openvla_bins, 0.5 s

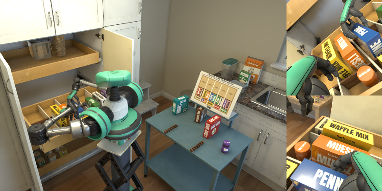R -577 93 1985, 29 93 25, -73 38 -56, 47, tips 16 14 125, 23 75 125, 7 76 124, -10 43 56, -22 41 51. L -559 174 1751, -15 78 61, 64 54 -54, 40, tips 15 -19 125, 24 -74 125, 6 -74 125, -10 -40 66, -22 -39 60. Base. Camera 2153, 4 -86 -50

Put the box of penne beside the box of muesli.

128 129 128 128 128 128 138 125 90 140 129 146 132 129 148 136 128 128 128 128 128 128 128 128 128 128 128 128 164 128 137 128 128 119 128 128 119 128 128 128 128 128 128 128 128 128 128
